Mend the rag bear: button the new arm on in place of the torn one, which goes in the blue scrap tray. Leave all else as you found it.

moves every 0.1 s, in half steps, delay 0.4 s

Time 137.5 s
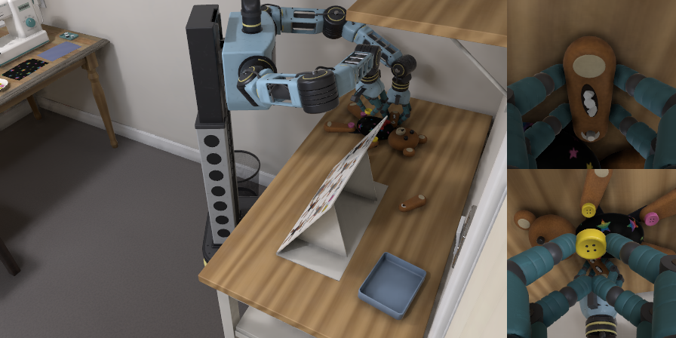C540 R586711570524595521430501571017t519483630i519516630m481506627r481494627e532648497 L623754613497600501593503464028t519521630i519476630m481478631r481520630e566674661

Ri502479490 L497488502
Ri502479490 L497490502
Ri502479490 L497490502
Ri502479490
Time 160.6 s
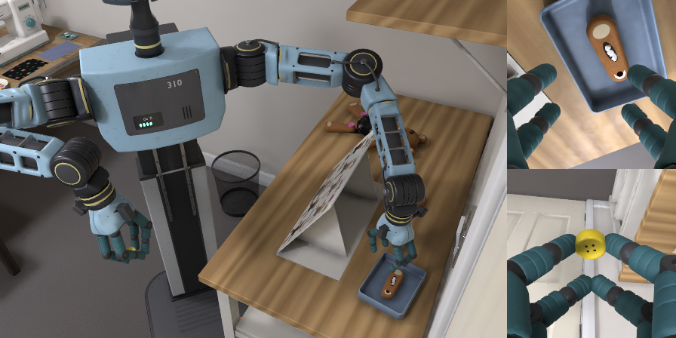C540 R432673396528595485542501591017t518483631i519516630m481506627r481494627e344610421 L573730432498600502544503410053t519535631i519465631m481465631r481534631e558637499

B496504500
B489512500
B481521500
B474528500
L506500510 B468535500
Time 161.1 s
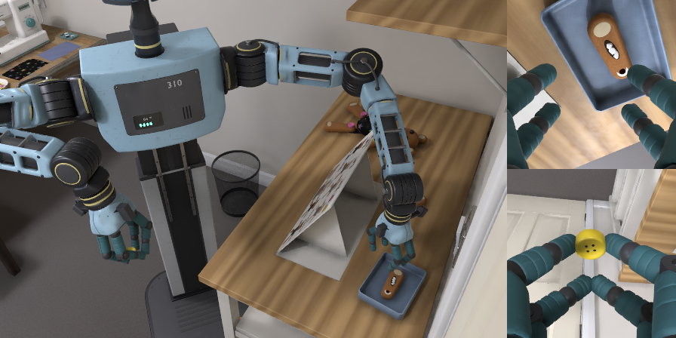C540 R432674396528595486542501591017t518483631i519516630m481506627r481494627e344610422 L572730432498600503543503410053t519535631i519465631m481465631r481534631e558637500

B464540500
B460544500
B457547501
B456548501
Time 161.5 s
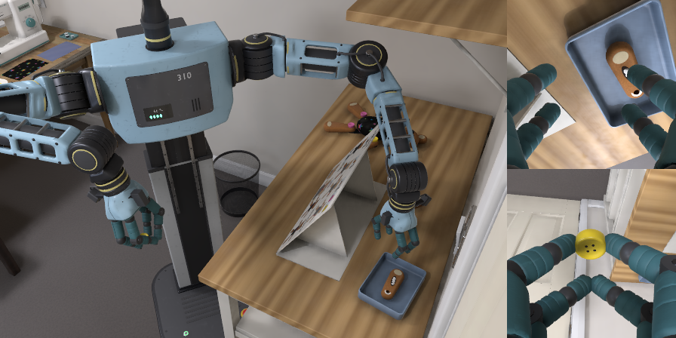C540 R440673410528595485542501591017t518483631i519516630m481506627r481494627e352610436 L580730446498600502543503410053t519535631i519465631m481465631r481534631e566637514

B457548500
B458546500
B461542500
B466537500
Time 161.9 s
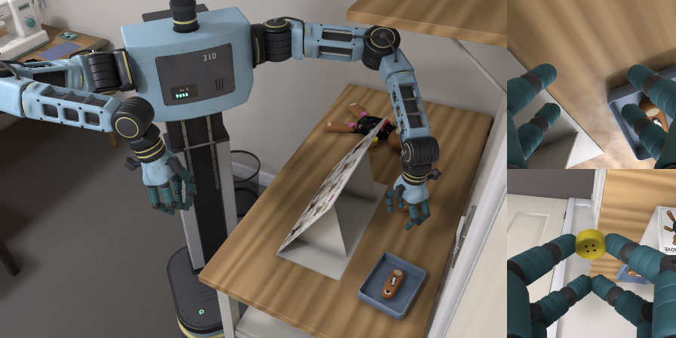C540 R454673434528595486542501591017t518483631i519516630m481506627r481494627e366610460 L594730470498600502543503410053t519535631i519465631m481465631r481534631e580637538

Ri499483493 B472531500
B478524500
B485516500
B493508500
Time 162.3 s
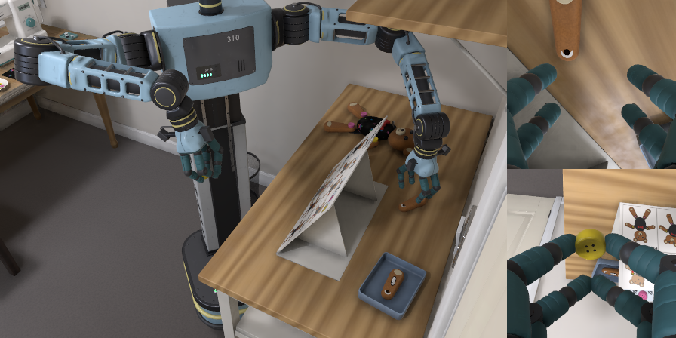C540 R467673457528595485542502591017t518483631i519516630m481506627r481494627e378610482 L607730493498600502543503410053t519535631i519465631m481465631r481534631e592637560

hold
hold
hold
hold
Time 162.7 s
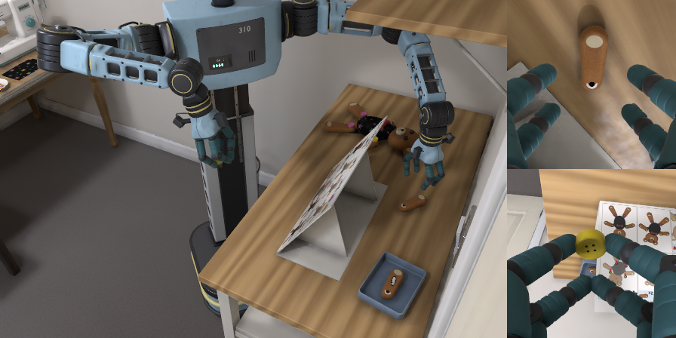C540 R472673466528595485542502591017t518483631i519516630m481506627r481494627e383610491 L612730502498600502543503410053t519535631i519465631m481465631r481534631e597637568

Rt501513495i499482493
Ri499482493
Ri499482493
Ri499482492
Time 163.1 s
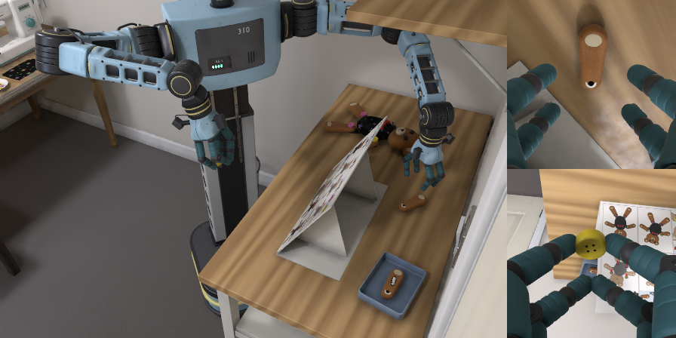C540 R471674465528595486542501591017t518483631i519516630m481506627r481494627e383610491 L612730501498600502543503410053t519535631i519465631m481465631r481534631e597637569

Ri499481492
hold
hold
L496508500501502497500
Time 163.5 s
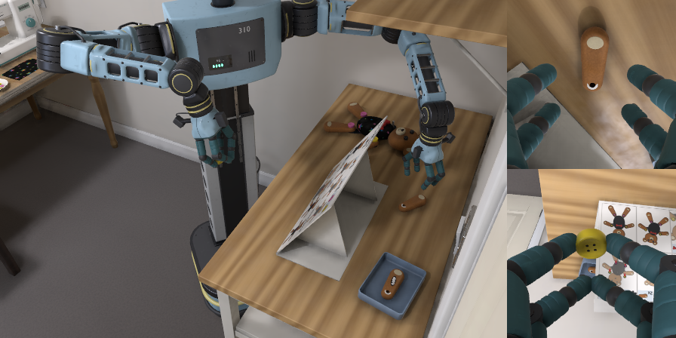C540 R472673466528595485542501591017t519483630i519517630m481506627r481494627e383610491 L612730502498600502543503410053t519535631i519465631m481465631r481534631e597637569

L494520497
L491534496503504494500
L490542494503504494500
L490548494502504492500
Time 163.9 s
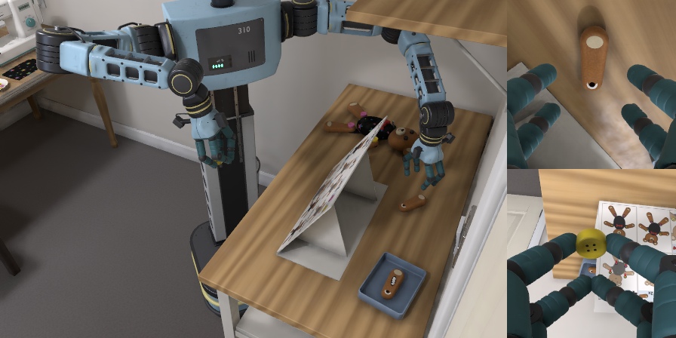C540 R472673466528595485542501591017t519483630i519517630m481506627r481494627e383610491 L612730501498600502543503410053t519535631i519465631m481465631r481534631e597637569

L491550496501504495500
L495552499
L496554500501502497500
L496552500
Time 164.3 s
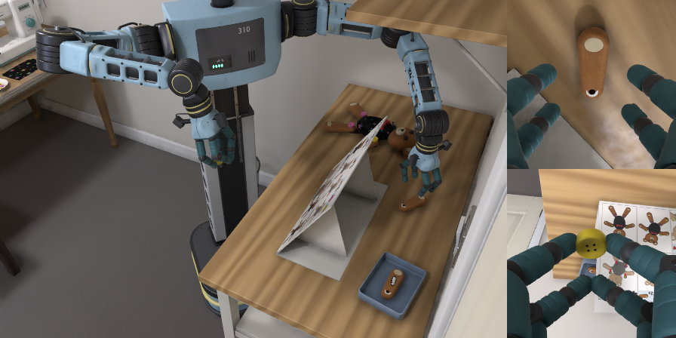C540 R471673465528595485542501591017t519483630i519517630m481506627r481494627e383610491 L610738500502600505541503409053t519535631i519465631m481465631r481534631e596640564

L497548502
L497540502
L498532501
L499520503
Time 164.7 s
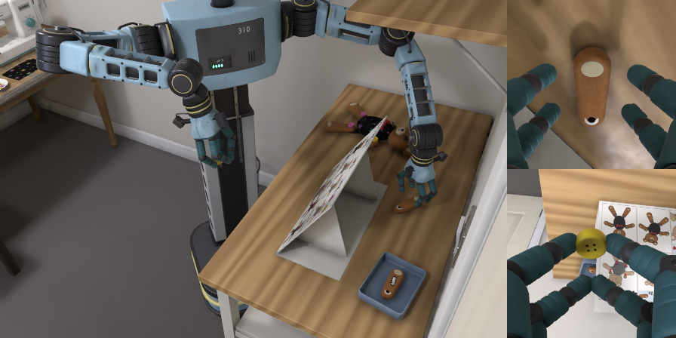C540 R471673465528595485542501591017t519483630i519517630m481506627r481494627e383610491 L610748500504600506540504408053t519535631i519465631m481465631r481534631e594645559

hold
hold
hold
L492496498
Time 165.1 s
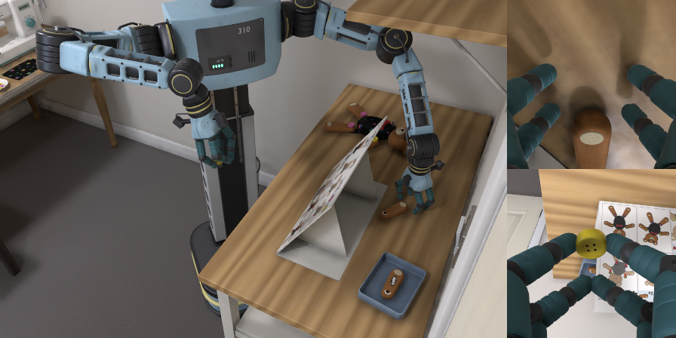C540 R471673465528595485542501591017t519483630i519517630m481506627r481494627e383610491 L610754500504600505540503408053t519535631i519465631m481465631r481534631e592648557

L484496496498500501500
L476494491
L471494489498500504500
L465496488
L462496487
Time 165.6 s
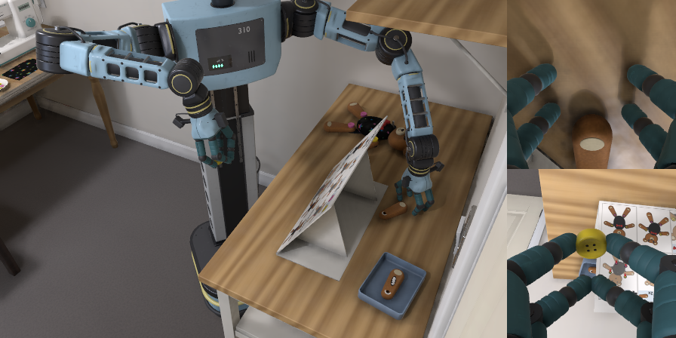C540 R471673465528595485542501591017t519483630i519517630m481506627r481494627e383610491 L609755500504600505540503408053t519535631i519465631m481465631r481534631e592648556

L461498486
L462498487
L464500486
L467502487
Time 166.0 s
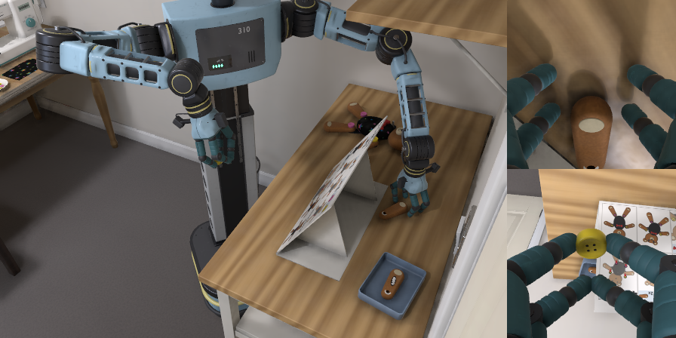C540 R471673465528595485542501591017t519483630i519517630m481506627r481494627e383610491 L604754497502600504540503408053t519535631i519465631m481465631r481534631e592648555

L472502488e491498480
L477502493
L485500495
hold
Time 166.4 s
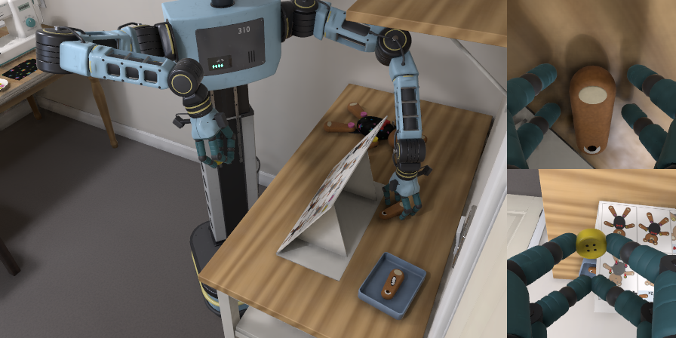C540 R471673465528595485542501591017t519483630i519517630m481506627r481494627e383610491 L598754495502600504540503408053t519535631i519465631m481465631r481534631e591648553

hold
hold
Lt500494500i500506500m500506500r500494500
Lt500488500i500512500m500512500r500488500
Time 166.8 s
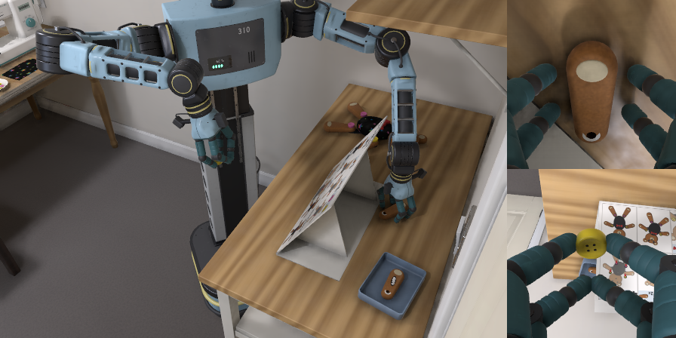C540 R471673465528595485542501591017t519483630i519517630m481506627r481494627e383610491 L594755493502600504539503408053t519535631i519465631m481465631r481534631e590647551

Lt500488500i500512500m500512500r500488500
Lt500495501i500505500m500505500r500495500
Lt500494499i500510498m500510498r500490498
Lt500487496i500521493m500521493r500480493
Lt500480492i500531486m500531486r500470487
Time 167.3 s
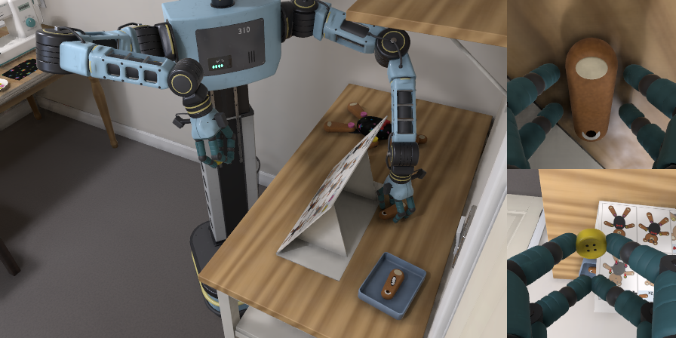C540 R471673465528595485542501591017t519483630i519517630m481506627r481494627e383610491 L594755493502600504540503408038t519527631i519472631m481472632r481528631e590648551

Lt500480492i500531486r500471486
hold
hold
Lr500472487
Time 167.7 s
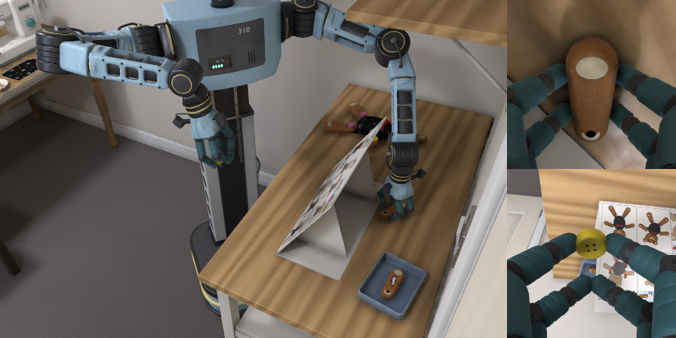C540 R471673465528595485542501591017t519483630i519517630m481506627r481494627e383610491 L594755493502600504540503408029t519523631i519477631m481478631r481521631e590648551

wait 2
L499486503
L502472503
L506458506
L510450506
L513442506
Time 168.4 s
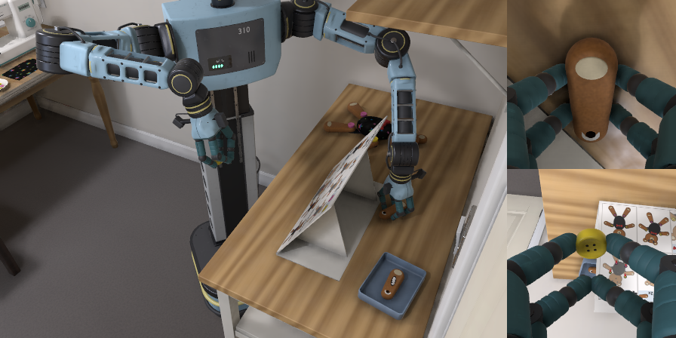C540 R471673465528595485542501591017t519483630i519517630m481506627r481494627e383610491 L594754493502600504539503408028t519522630i519478631m481479631r481521630e590647551

L515438510501498502500
L519432512499496503500
Rt499512495i501481492r500507497 L522428513499494503500
Ri501481492 L524424514499490503500
